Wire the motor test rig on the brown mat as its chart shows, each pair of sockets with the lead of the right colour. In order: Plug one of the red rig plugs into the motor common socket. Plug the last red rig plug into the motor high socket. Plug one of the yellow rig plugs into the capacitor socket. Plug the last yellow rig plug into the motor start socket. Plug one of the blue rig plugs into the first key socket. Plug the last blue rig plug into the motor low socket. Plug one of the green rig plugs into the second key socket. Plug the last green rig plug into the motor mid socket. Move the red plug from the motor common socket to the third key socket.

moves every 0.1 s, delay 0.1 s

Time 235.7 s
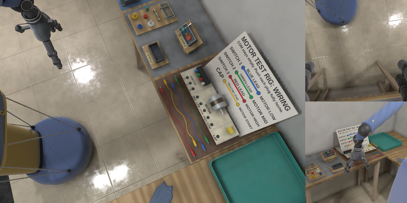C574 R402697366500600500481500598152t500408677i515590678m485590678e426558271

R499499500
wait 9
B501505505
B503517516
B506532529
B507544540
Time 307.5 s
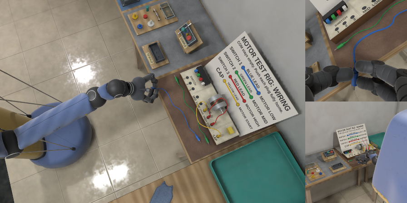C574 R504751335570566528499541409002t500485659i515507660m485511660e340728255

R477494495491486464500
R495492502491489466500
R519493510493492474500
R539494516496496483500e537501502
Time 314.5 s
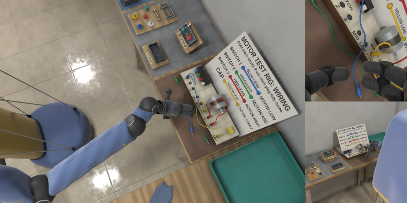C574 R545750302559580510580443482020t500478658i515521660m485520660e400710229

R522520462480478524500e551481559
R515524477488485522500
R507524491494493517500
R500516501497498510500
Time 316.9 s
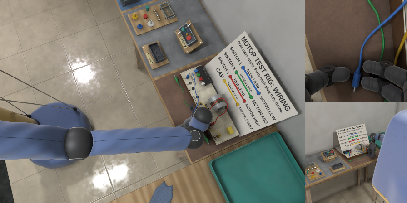C574 R553769288500600500599500515018t500479658i515520660m485519660e434690262

Rt500504500i500495500m500495500
Rt500504500i500495500m500495500
Ri500495500m500495500
Rt500499500i500494500m500499500
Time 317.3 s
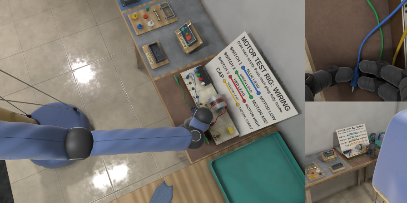C574 R553769288500600500599500515006t500484659i515513661m485513661e434690262

Ri500494499
Rt500499499i500493499
Ri500493499
Ri500494499
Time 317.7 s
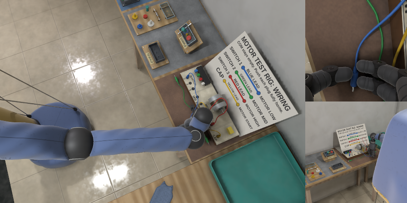C574 R553769288500600500599500515006t500482659i515508661m485513661e434690262

Rt500504499i500498498m500497499
Rt500506497i500498497m500496498
Rt500508497i500496497m500495498
hold
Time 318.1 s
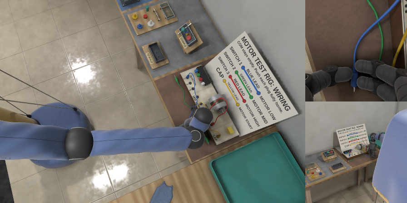C574 R553769288500600500599500515005t500483659i515507661m485512661e434690262

hold
R499497501i500495497m500495497
R499494501
R498491501t500504498i500496498m500496498
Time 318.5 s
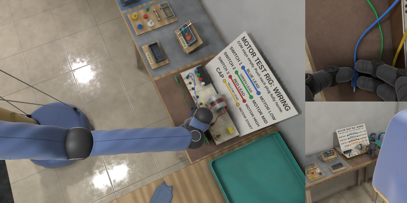C574 R553769288500600500599500515003t500484659i515508661m485512661e434690262

R498489501
R497488501
R496484501
R495484501m500496498
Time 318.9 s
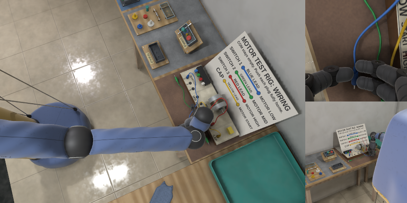C574 R553766288500600500599500515003t500484659i515508661m485512660e434690264

R497489501t500505497i500495497m500495498
hold
hold
R498498500
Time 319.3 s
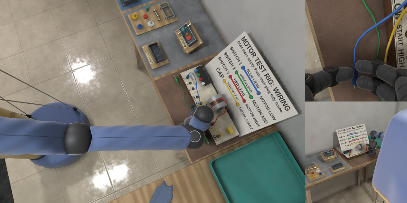C574 R552762288500600500599500515003t500484659i515508661m485512661e433691267

hold
R498497501500500499500t500507497i500494497m500494497
R497493503501502494500t500508496i500493496m500493496
R495488505502505488500t500509495
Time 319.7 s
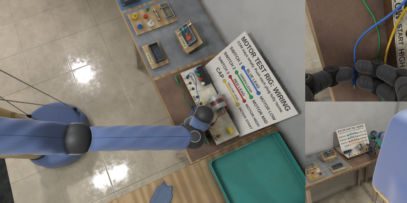C574 R552762288501600500599499515003t500484659i515507661m485512661e431693266

R492483507505508483500i500492496m500492496e467528475
R491480508509510478500t500510494i500492495
R491479509512512476500m500491495
R493482513517515476500
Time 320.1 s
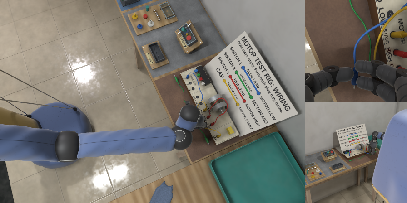C574 R550755291529596506596471500002t500485659i515507661m485511661e412707253

R496484517522519477500t500511494i500491495m500490495
R500488520524522479500
R503491522525524480500t500512493i500490494e463512464
R504494522527525481500t500513492m500489494e467510475
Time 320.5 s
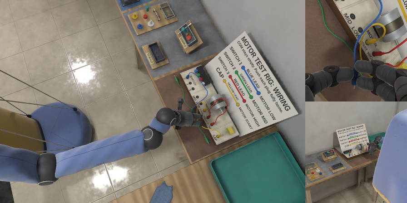C574 R551749299559579518578450462002t500485659i515507661m485511661e393714236

R505495521529525480500e465514499
R506494522531524480500e463518526
R506494522532522480500t500514491i500488493m500488493
R506495522533520480500
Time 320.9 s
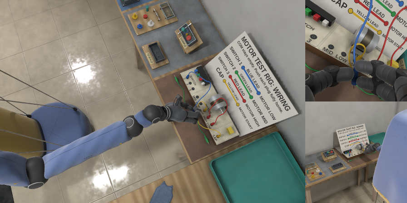C574 R555746308583551521545460420002t500485659i515507661m485511661e379721245

R508496522532518480500
R512503518526513483500t500515490i500487492m500487492
R517510514518509488500
R518512508509505493500e517494522
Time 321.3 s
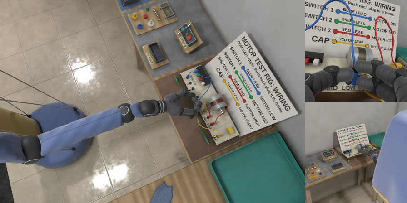C574 R560746316596522516519490402002t500485659i515506661m485511661e375723265

R516512504503502497500
R509507501
R502502501
hold
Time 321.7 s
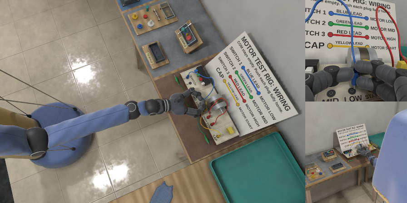C574 R566750318597517515516494401002t500485659i515506661m485511661e379722268

hold
R499498501
hold
R499500501503501500500t500516490m500486492
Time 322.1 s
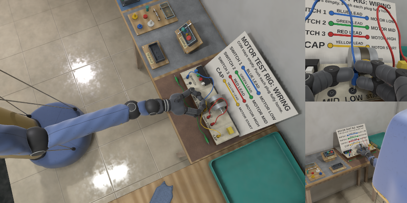C574 R566750318597517515516494401002t500485659i515506661m485511661e379722268

R499503501506501500500
R499504501505500500500
R499504500502500500500
R499502500
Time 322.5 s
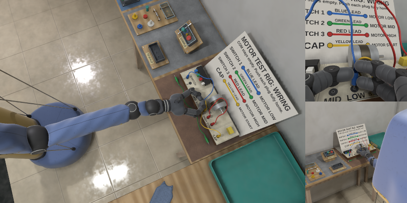C574 R566752318598516515515500401002t500485659i515506661m485512661e379721270

hold
hold
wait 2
R499502500
R499505500
